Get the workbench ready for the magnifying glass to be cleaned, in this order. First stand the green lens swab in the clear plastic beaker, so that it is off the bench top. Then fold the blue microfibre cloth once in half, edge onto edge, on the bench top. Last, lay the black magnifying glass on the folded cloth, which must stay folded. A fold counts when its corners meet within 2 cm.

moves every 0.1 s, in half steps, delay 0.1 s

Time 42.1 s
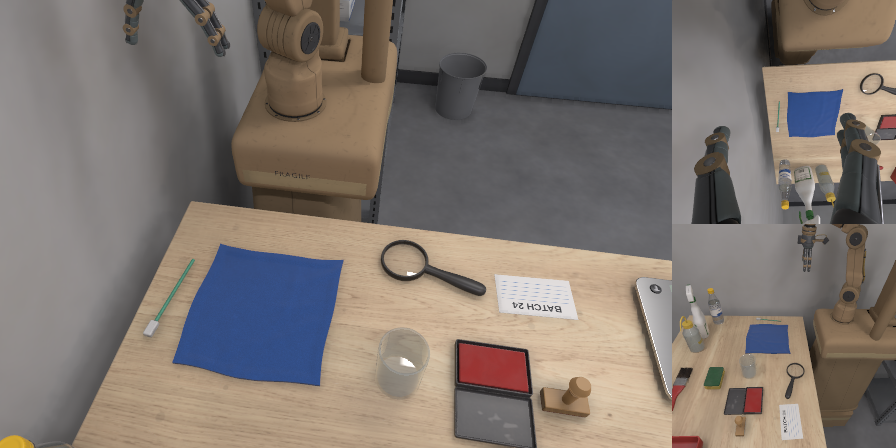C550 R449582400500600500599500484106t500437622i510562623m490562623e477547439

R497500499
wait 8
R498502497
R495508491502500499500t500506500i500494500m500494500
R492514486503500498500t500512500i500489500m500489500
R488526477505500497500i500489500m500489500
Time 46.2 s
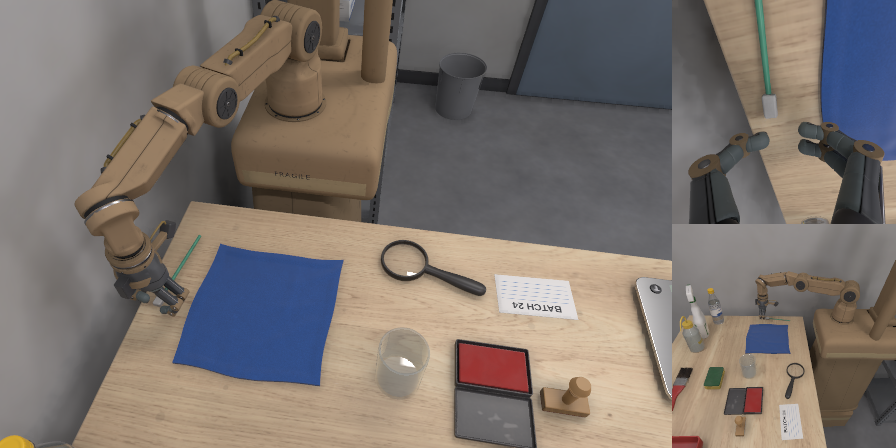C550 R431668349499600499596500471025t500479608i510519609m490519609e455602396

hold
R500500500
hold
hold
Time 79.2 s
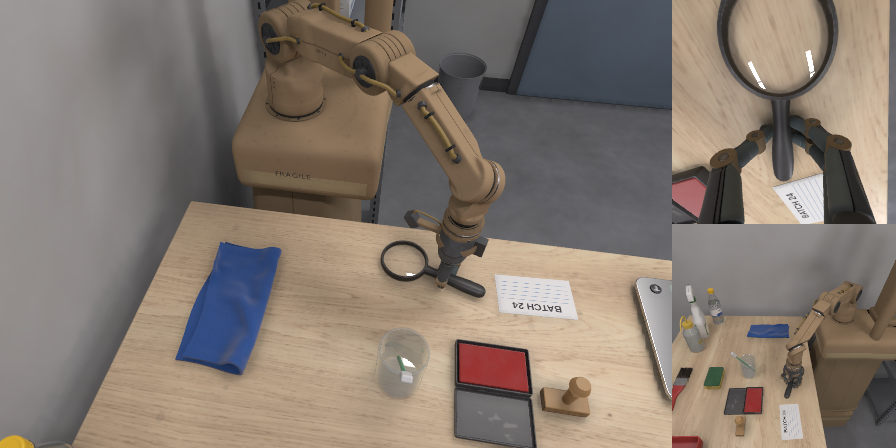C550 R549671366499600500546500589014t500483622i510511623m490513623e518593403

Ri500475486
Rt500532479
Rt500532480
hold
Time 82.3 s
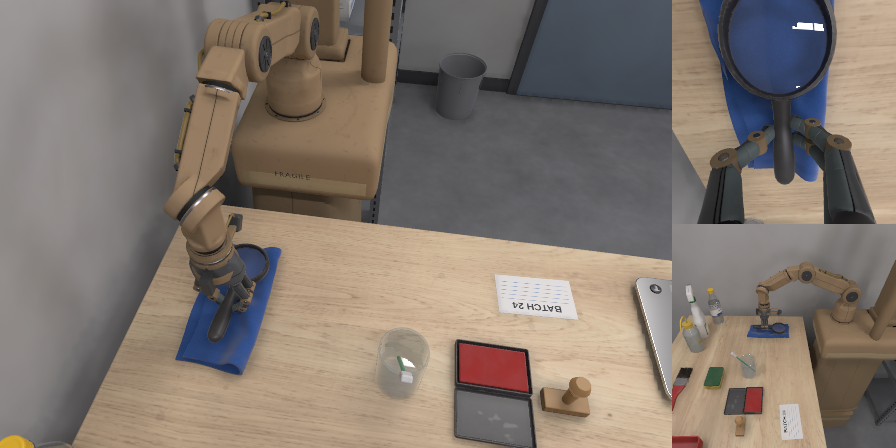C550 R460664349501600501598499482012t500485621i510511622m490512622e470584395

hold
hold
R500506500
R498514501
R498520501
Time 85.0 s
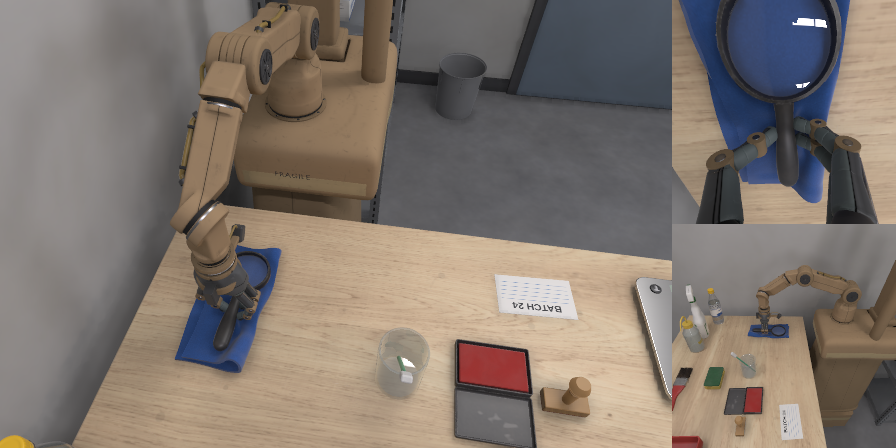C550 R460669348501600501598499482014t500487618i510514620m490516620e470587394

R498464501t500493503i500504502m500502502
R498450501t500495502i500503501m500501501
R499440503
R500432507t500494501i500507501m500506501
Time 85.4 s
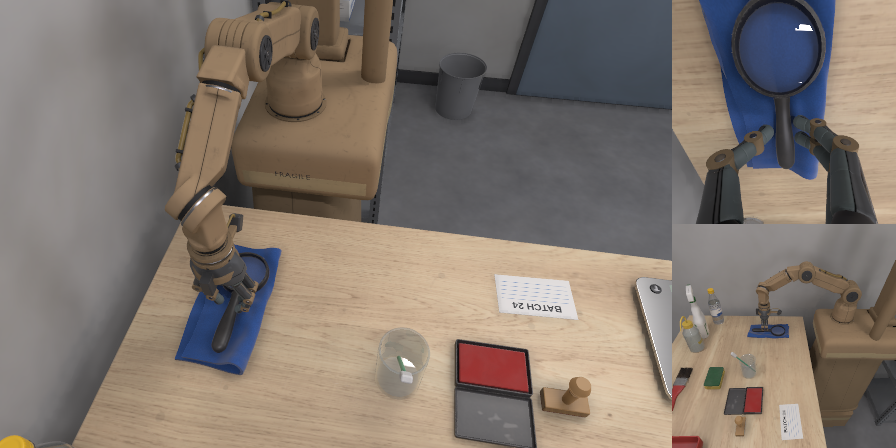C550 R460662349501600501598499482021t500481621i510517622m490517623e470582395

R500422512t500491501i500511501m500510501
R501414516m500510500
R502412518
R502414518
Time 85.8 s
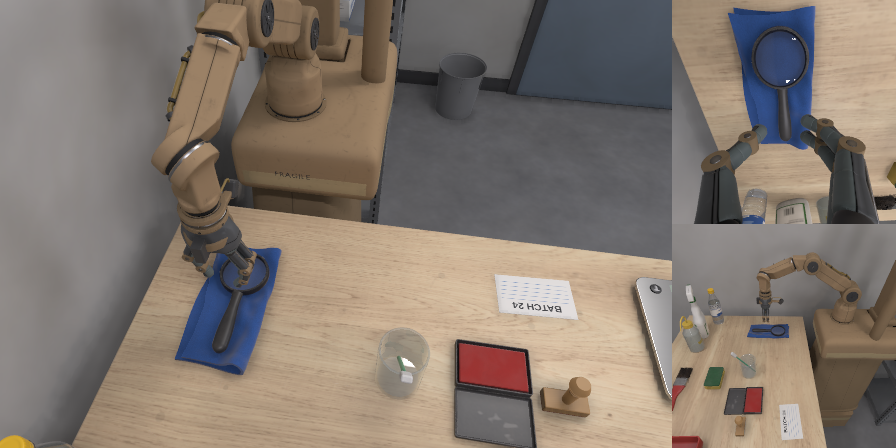C550 R461644351501600500598499482036t500474623i510525623m490525624e471572400

R501428516m500501500
R500450512
R499472506
R498488501
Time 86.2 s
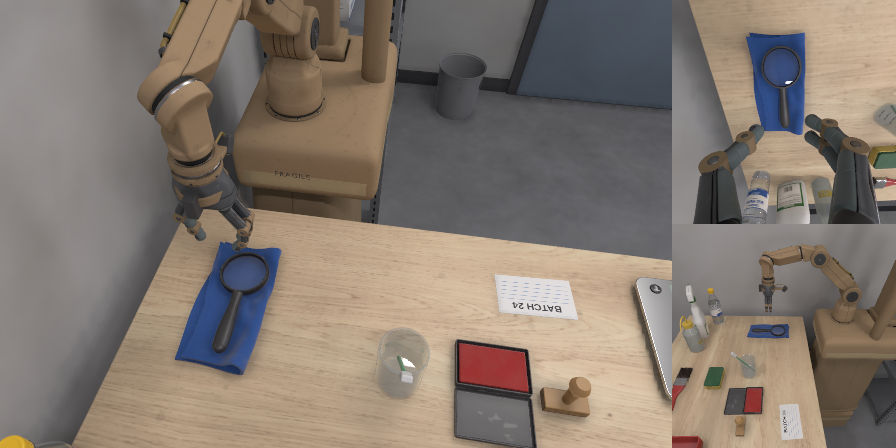C550 R461628354501600500598499482041t500472623i510528623m490528623e473566406

R498498501
hold
hold
hold
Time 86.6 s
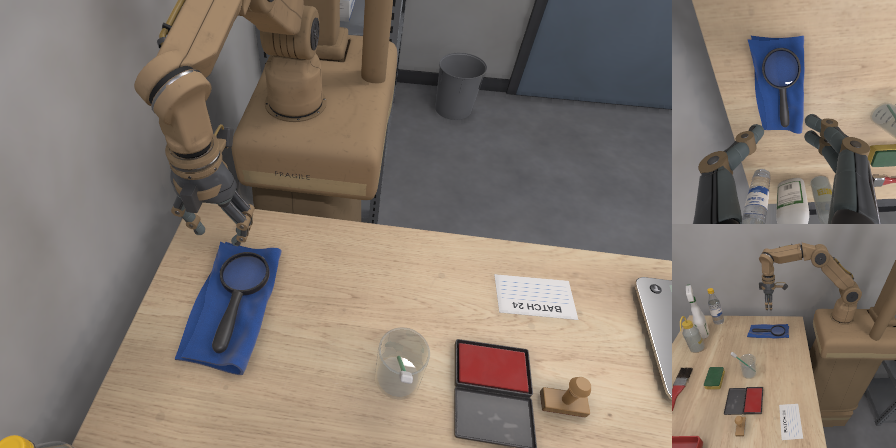C550 R462627355501600501598499482041t500472623i510528623m490528623e473565406

hold
hold
hold
hold
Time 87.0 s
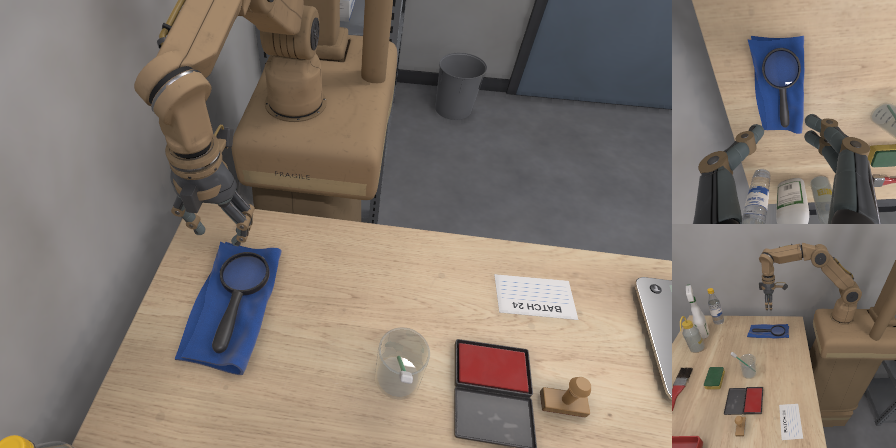C550 R462627355501600501598499482041t500472623i510528623m490528623e473565406

hold
hold
hold
hold
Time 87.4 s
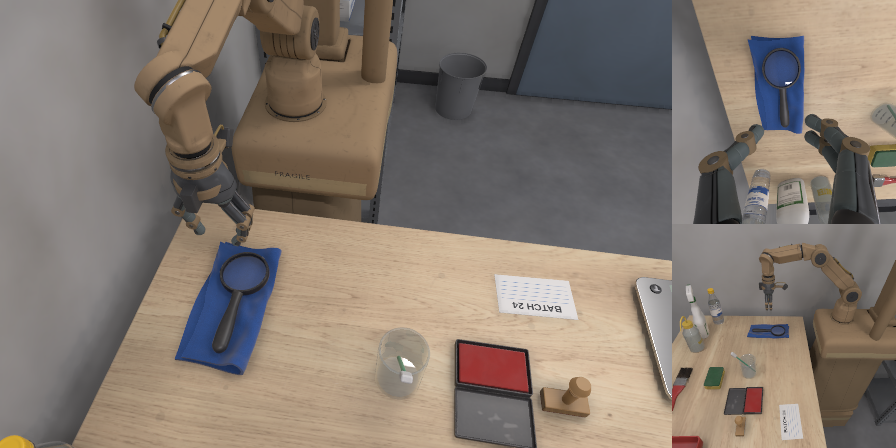C550 R462627355501600501598499482041t500472623i510528623m490528623e473565406

done
